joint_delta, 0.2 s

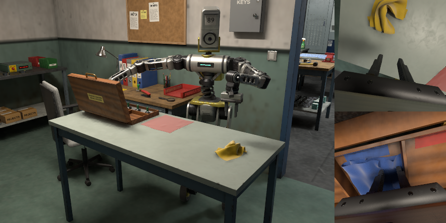R joints 60 79 -83 51 102 -69 -16, 337 -662 24, 0 2 -100, -26 -96 -2, 33. L joints 76 39 -63 74 74 -104 25, 540 271 171, 0 1 -100, -9 -100 -1, 40. Torso joints 465. Base. Camera 2089 549 680, -88 -37 -30, -39 92 -1

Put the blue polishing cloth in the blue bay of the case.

R494493500487507503491500 L501499500499500500500500 B500500500
